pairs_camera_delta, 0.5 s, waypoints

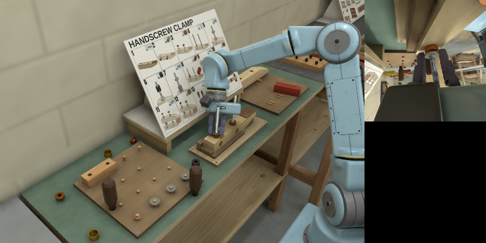R 92 25 1000, -9 99 8, 98 10 -16, 23. Base. Camera 665, 0 -82 -57

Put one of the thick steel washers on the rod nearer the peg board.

position x=+0 y=+5 z=+4 rotation rx=+0.6 ry=+0.0 rz=-0.1 grip=+15 | base forward=+0 left=+0 turn_left=+0.0
